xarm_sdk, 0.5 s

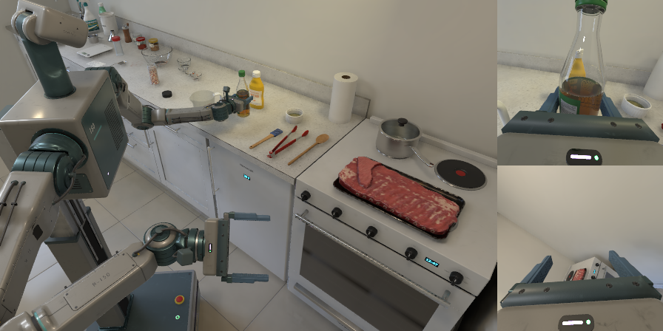R 568 -432 1280, 99 -10 -3, -9 -68 -73, 110. L 568 660 1047, 57 82 -9, 82 -57 0, 65. Camera 529 -861 1854, 2 77 -64, 100 -5 -3
right.set_servo_cartesian([567.5, -431.7, 1279.8, -92.1, -43.5, -94.1])
right.set_gripper_position(850)
left.set_servo_cartesian([568.2, 660.4, 1047.4, 179.5, -85.0, 55.8])
left.set_gripper_position(505)

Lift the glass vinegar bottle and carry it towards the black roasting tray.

right.set_servo_cartesian([540.1, -462.9, 1230.2, -99.2, -13.2, -107.6])
left.set_servo_cartesian([567.7, 659.9, 1049.0, 179.1, -85.0, 56.1])
left.set_gripper_position(426)
